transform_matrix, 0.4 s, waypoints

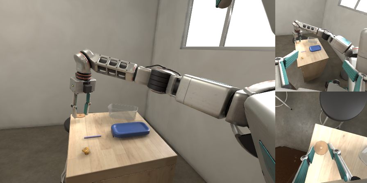R 849 -340 42, 14 -5 -99, -31 -95 0, 49. L 410 19 420, 25 -83 -50, -96 -27 -2, 144. Camera 339 196 355, 36 -90 -25, -91 -40 10
right matrix: 0.941 -0.309 0.141 0.849 -0.305 -0.951 -0.047 -0.340 0.148 0.001 -0.989 0.042; gripper: 0.049
left matrix: 0.118 -0.962 0.247 0.410 -0.483 -0.273 -0.832 0.019 0.868 -0.021 -0.496 0.420; gripper: 0.144

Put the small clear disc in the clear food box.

right matrix: 0.722 -0.684 0.103 0.754 -0.677 -0.729 -0.096 -0.437 0.141 0.000 -0.990 0.104; gripper: 0.041
left matrix: 0.118 -0.962 0.248 0.409 -0.483 -0.273 -0.832 0.019 0.868 -0.022 -0.497 0.420
